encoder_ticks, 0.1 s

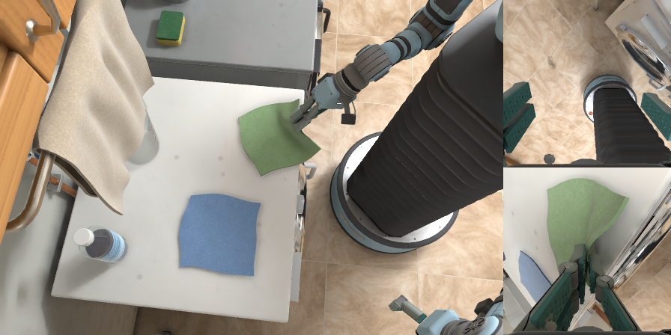R joints -8 4 123 -9 -80 111, 386 -274 63, 57 -21 -79, -74 28 -61, 3. L joints 67 0 46 0 -112 0, 552 212 207, 0 0 -100, 0 -100 0, 120. Torso joints 445. Camera 741 -7 963, -20 -26 -95, -78 63 -1
1958,2094,3449,1941,1135,3312,3,2807,2048,2566,2047,772,2048,120,445

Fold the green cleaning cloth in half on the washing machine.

2131,2160,3359,2058,930,3322,0,2808,2048,2562,2047,773,2048,120,445
